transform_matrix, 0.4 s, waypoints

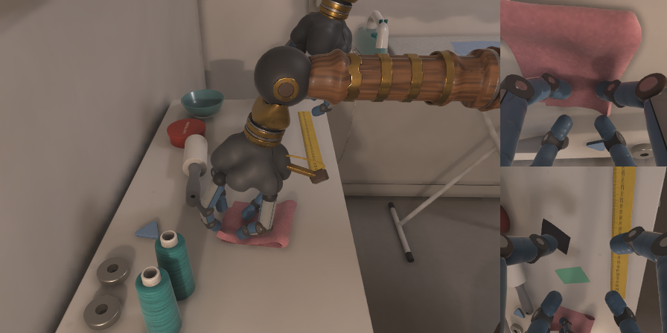R 837 -283 131, 31 0 -95, -67 71 -22, 90, tips 0 -55 179, 55 0 179, 0 54 179, -55 0 179. L 965 3 27, 31 -3 -95, -61 77 -22, 47, tips 0 33 179, 34 0 179, 0 -33 179, -34 0 179. Camera 888 519 504, 7 -81 -58, -100 -6 -3
right matrix: -0.678 -0.666 0.309 0.837 -0.702 0.713 -0.004 -0.283 -0.218 -0.220 -0.951 0.131; gripper: 0.090; thumb: 0.000 -0.055 0.179; index: 0.055 0.000 0.179; middle: 0.000 0.054 0.179; ring: -0.055 0.000 0.179
left matrix: -0.734 -0.606 0.308 0.965 -0.643 0.765 -0.028 0.003 -0.218 -0.219 -0.951 0.027; gripper: 0.047; thumb: 0.000 0.033 0.179; index: 0.034 0.000 0.179; middle: 0.000 -0.033 0.179; ring: -0.034 0.000 0.179

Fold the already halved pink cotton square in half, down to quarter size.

right matrix: -0.678 -0.666 0.309 0.837 -0.702 0.712 -0.004 -0.282 -0.218 -0.220 -0.951 0.131; index: 0.054 0.000 0.179; ring: -0.054 0.000 0.179
left matrix: -0.734 -0.606 0.308 0.966 -0.643 0.765 -0.029 0.002 -0.218 -0.219 -0.951 0.029; gripper: 0.055; thumb: 0.000 0.041 0.179; index: 0.040 0.000 0.179; middle: 0.000 -0.039 0.178; ring: -0.040 0.000 0.179
